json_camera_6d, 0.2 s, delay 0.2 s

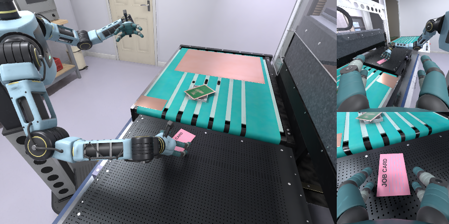R 32 123 713, 49 7 87, 78 40 -48, 84, tips 19 -50 131, 19 50 131, -19 52 130, -19 -52 131. L -210 -416 936, 19 68 -71, -98 20 -7, 112, tips 19 66 131, 19 -66 131, -19 -66 131, -19 66 131. Camera 574, 1 -77 -64
{"right": {"position": [0.032, 0.123, 0.713], "rotation": [0.380, -0.914, -0.143, 0.782, 0.400, -0.478], "gripper": 0.084, "thumb": [0.019, -0.050, 0.131], "index": [0.019, 0.050, 0.131], "middle": [-0.019, 0.052, 0.130], "ring": [-0.019, -0.052, 0.131]}, "left": {"position": [-0.210, -0.416, 0.936], "rotation": [-0.094, -0.707, -0.701, -0.977, 0.201, -0.072], "gripper": 0.112, "thumb": [0.019, 0.066, 0.131], "index": [0.019, -0.066, 0.131], "middle": [-0.019, -0.066, 0.131], "ring": [-0.019, 0.066, 0.131]}}

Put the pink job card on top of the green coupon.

{"right": {"position": [0.032, 0.124, 0.713], "rotation": [0.381, -0.914, -0.143, 0.782, 0.401, -0.477], "gripper": 0.049, "thumb": [0.019, -0.030, 0.131], "index": [0.019, 0.031, 0.131], "middle": [-0.019, 0.032, 0.131], "ring": [-0.019, -0.034, 0.131]}, "left": {"position": [-0.210, -0.416, 0.936], "rotation": [-0.095, -0.707, -0.701, -0.977, 0.202, -0.071], "gripper": 0.112, "thumb": [0.019, 0.066, 0.131], "index": [0.019, -0.066, 0.131], "middle": [-0.019, -0.066, 0.131], "ring": [-0.019, 0.066, 0.131]}}
